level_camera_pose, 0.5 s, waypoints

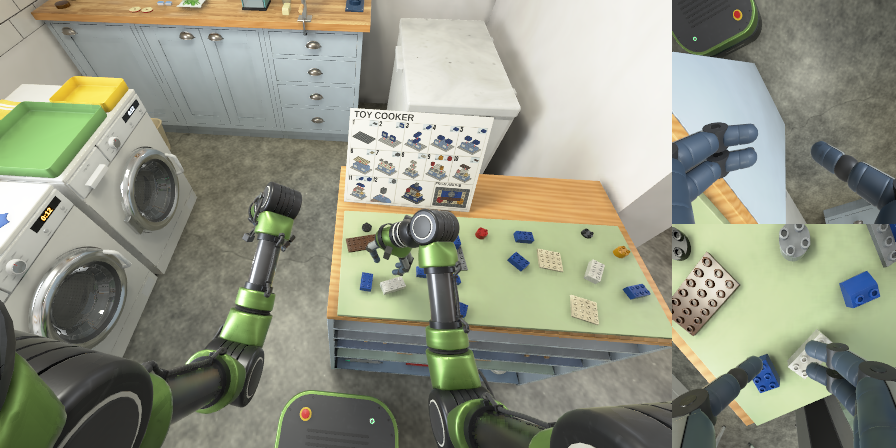R 138 740 375, 1 100 0, 88 0 -47, 40, tips 0 -29 146, 12 28 147, -12 28 146. L -179 750 456, 0 100 0, -82 0 57, 44, tips 0 31 129, 12 -30 130, -12 -30 131. Base. Camera 826, 0 83 56, 100 0 0
R535685344501600500588500453040t500500500i500500500m500500500 L455688364500600500418500557044t500500500i500500500m500500500 B500500500

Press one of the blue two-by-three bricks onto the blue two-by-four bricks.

R521693337500600500598500482040
